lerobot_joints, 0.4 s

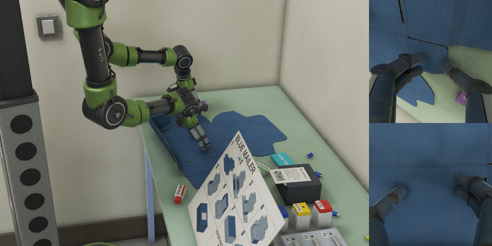R joints -20 -1 81 36 -52 87, 505 -38 22, 39 -5 -92, -2 -100 5, 76, tips 0 -46 145, 12 46 147, -12 47 146. L joints -2 17 63 -13 -69 -88, 590 158 28, 12 -48 -87, 17 88 -45, 25, tips 0 24 146, 12 -18 147, -12 -18 146. Torso joints 758. Base. Camera -298 -1551 1043, 39 78 -48, 90 -44 0
{"right_j1.pos": -19.8, "right_j2.pos": -1.1, "right_j3.pos": 81.3, "right_j4.pos": 36.0, "right_j5.pos": -52.4, "right_j6.pos": 86.8, "right_grip.pos": 60, "right_thumb_x.pos": 0.0, "right_thumb_y.pos": -46.5, "right_thumb_z.pos": 145.4, "right_index_x.pos": 11.5, "right_index_y.pos": 45.6, "right_index_z.pos": 146.6, "right_middle_x.pos": -11.5, "right_middle_y.pos": 47.1, "right_middle_z.pos": 146.4, "left_j1.pos": -2.3, "left_j2.pos": 16.9, "left_j3.pos": 62.6, "left_j4.pos": -12.8, "left_j5.pos": -68.9, "left_j6.pos": -88.4, "left_grip.pos": 20, "left_thumb_x.pos": 0.0, "left_thumb_y.pos": 23.9, "left_thumb_z.pos": 146.4, "left_index_x.pos": 11.5, "left_index_y.pos": -18.1, "left_index_z.pos": 147.1, "left_middle_x.pos": -11.5, "left_middle_y.pos": -18.2, "left_middle_z.pos": 146.3, "t1.pos": 758.4, "forward.pos": 0.0, "left.pos": 0.0, "turn_left.pos": 0.0}

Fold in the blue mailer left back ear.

{"right_j1.pos": -19.8, "right_j2.pos": -0.4, "right_j3.pos": 78.0, "right_j4.pos": 37.1, "right_j5.pos": -50.8, "right_j6.pos": 85.1, "right_grip.pos": 60, "right_thumb_x.pos": 0.0, "right_thumb_y.pos": -52.4, "right_thumb_z.pos": 145.7, "right_index_x.pos": 11.5, "right_index_y.pos": 46.5, "right_index_z.pos": 146.5, "right_middle_x.pos": -11.5, "right_middle_y.pos": 34.1, "right_middle_z.pos": 147.4, "left_j1.pos": -2.8, "left_j2.pos": 16.3, "left_j3.pos": 65.9, "left_j4.pos": -12.2, "left_j5.pos": -71.7, "left_j6.pos": -88.5, "left_grip.pos": 10, "left_thumb_x.pos": 0.0, "left_thumb_y.pos": 15.5, "left_thumb_z.pos": 144.9, "left_index_x.pos": 11.5, "left_index_y.pos": -17.9, "left_index_z.pos": 147.1, "left_middle_x.pos": -11.5, "left_middle_y.pos": -18.3, "left_middle_z.pos": 146.4, "t1.pos": 756.8, "forward.pos": -0.1, "left.pos": -0.2, "turn_left.pos": 0.0}
